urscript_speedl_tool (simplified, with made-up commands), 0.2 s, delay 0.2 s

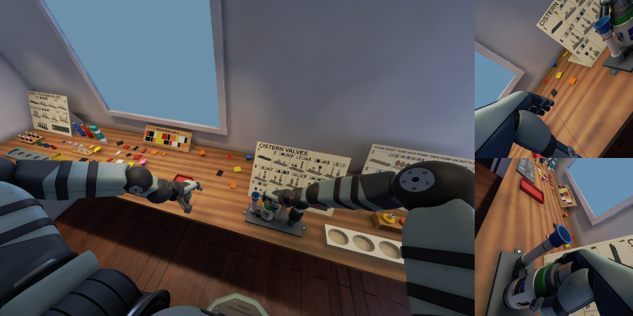R 139 625 350, 0 100 0, -55 0 84, 51, tips 13 8 105, 18 72 105, 3 72 106, -11 65 103. L -176 559 344, 0 100 0, -36 0 -93, 81, tips 13 10 103, 18 -89 104, 3 -89 105, -11 -90 102. Base. Head 16 44. Camera 751, 0 70 72, 100 0 0

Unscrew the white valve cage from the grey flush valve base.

right: speedl(in_tool([0.002, 0.001, -0.001, 0.01, 0.00, 0.23]), a=5)
right: rq_move(83)
right: set_thumb([0.000, -0.017, 0.000])
right: set_index([0.000, 0.019, 0.000])
right: set_middle([0.000, 0.017, 0.000])
right: set_ring([0.000, 0.015, 0.000])
left: speedl(in_tool([-0.002, 0.001, 0.000, 0.00, 0.00, 0.00]), a=5)
left: rq_move(0)
left: set_thumb([0.000, 0.000, 0.000])
left: set_index([0.000, 0.000, 0.000])
left: set_middle([0.000, 0.000, 0.000])
left: set_ring([0.000, 0.000, 0.000])
set_base([0.000, 0.000, 0.00])
set_head([0.00, 0.00])
